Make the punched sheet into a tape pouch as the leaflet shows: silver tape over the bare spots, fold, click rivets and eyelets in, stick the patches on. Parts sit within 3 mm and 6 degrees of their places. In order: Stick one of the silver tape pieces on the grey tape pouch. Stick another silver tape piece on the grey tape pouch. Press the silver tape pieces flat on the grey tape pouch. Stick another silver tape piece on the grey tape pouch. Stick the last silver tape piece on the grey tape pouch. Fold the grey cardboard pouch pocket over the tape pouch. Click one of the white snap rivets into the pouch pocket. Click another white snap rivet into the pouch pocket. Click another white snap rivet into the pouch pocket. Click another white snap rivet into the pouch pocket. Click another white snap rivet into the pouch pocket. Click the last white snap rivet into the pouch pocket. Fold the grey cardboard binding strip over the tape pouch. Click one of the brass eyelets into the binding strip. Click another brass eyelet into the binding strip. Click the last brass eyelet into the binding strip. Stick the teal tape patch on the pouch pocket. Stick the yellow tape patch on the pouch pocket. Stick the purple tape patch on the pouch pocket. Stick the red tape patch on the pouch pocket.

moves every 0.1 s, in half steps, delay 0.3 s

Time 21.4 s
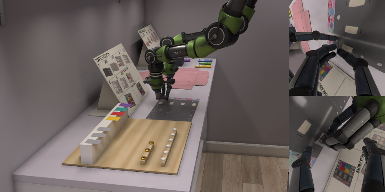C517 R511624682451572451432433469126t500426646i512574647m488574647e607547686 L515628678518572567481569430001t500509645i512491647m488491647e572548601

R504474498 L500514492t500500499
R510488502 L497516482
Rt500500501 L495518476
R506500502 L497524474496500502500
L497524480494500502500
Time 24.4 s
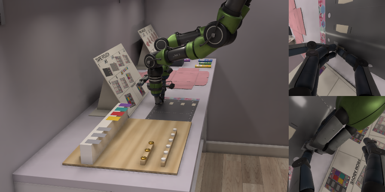C517 R504624675452573452431435469126t500428647i512574647m488574647e599542685 L513635674517574565481567428001t500509645i512491647m488491647e570547601

Rt500493497
Rt500493497
Rt500493497
hold
hold
Rt500493497
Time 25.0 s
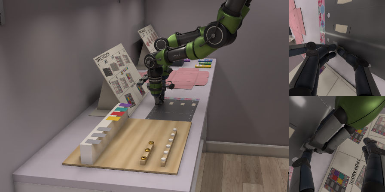C517 R503624675451573452432434469126t500426646i512574647m488574647e599543685 L513635674517574565481567428002t500510645i512491647m488491647e570547601

Rt500493496
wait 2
L500498496
L500496492
L498494488
L498492488
L498492492
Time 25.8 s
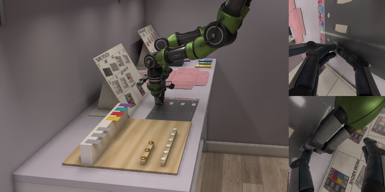C517 R503624675451573451432434469126t500425645i512574647m488574647e599543685 L513635673517574565481567428002t500510645i512491647m488491647e570547601

hold
hold
hold
L500490494t500509501i500492500m500491500
Rt500494498 L498482488t500511501i500490500m500490500
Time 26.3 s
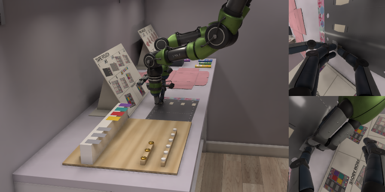C517 R503624675451573451432434469126t500425645i512574647m488574647e599543685 L513634671517574565481567428002t500510645i512491647m488491647e571548600

L495474474t500509500
L493472464
R502502496 L487472454500498500500
R498494494 L486474444502492500500
R496482492 L481472417508478498500
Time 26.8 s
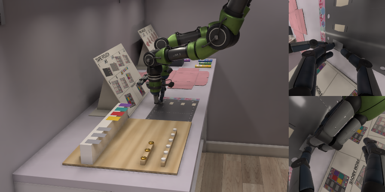C517 R503624675451573451432434469126t500425646i512574647m488574647e599543685 L512631670517574565481567428019t500519646i512483647m488483647e572549598

R498472494 L478468387514462498500
R502478488t500502501 L472470357518450499500
R509496482t500505502 L471476341522442501500
R509518482t500505502 L469486331522438501500
R504530492 L469492329524438503500
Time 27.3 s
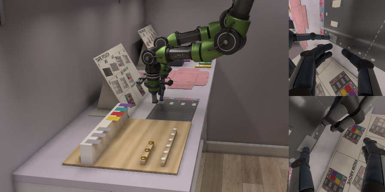C517 R502622674451572451432433469126t500419643i512574647m488574647e600543684 L508625655510572569489570429022t500521645i512481647m488481647e579552589

R500526498 L467494331522438507500
R500512502 L467496333522438509500
R502494500 L467496333520436511500
R502480498 L467496333518436511500
R498478486 L467496333518436513500
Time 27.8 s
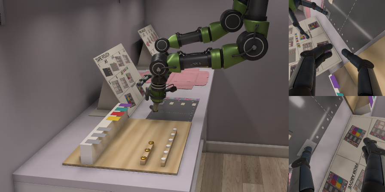C517 R503624671451572451432433469126t500425646i512574647m488574647e599543684 L500621619476559577518581444022t500521645i512481647m488481647e595555578

R497486476 L467494333516436514500
R497510476 L467494333513436518500
R498524486 L465494333511436518500
R500524496 L457498341511438520500
R502510500 L448500356509442518500
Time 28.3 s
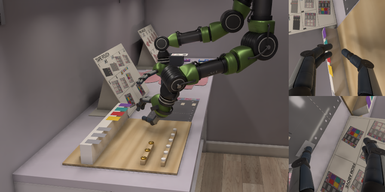C517 R502622669451572451432433469126t500425646i512574647m488574647e600544683 L492620582437544564532590469022t500521645i512481647m488481647e600555578

R502494502 L437506396506450516500
R504482500502496500500 L430508436504460512500
R520486497514482490500t500498499 L435510476502474508500
R538502491529466479500 L448506496
R552518488539454473500 L470504505500494502500
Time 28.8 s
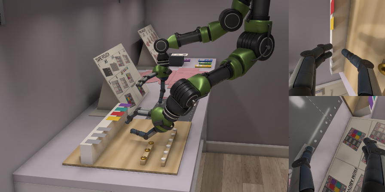C517 R502624668451573451432434469126t500426646i512574647m488574647e598542682 L482619548410529533528596490022t500521645i512481647m488481647e595555575

R556526488545448471500 L488500504
R558528486549446476500
R556528486551446478500
R558528486551446482500
R556528486550446486500
